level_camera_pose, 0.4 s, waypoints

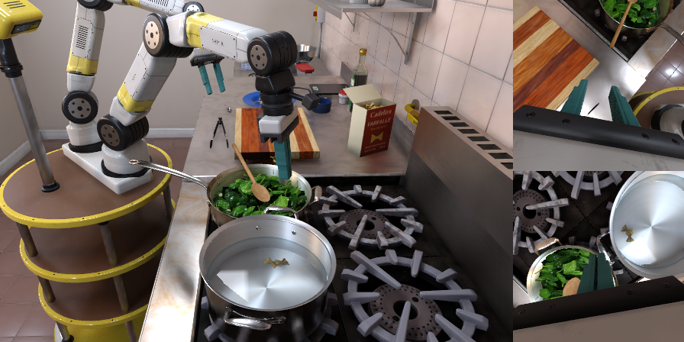R 64 411 714, 13 99 -4, -40 1 -92, 2. L -143 388 1254, 27 87 -41, -85 1 -53, 39. Camera 624, 0 50 87, 100 0 0
R516603428513599496460501408002 L464597564527587459415501447039

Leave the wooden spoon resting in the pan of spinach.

R532599453529595494473503404006 L454587588530588463421501438039
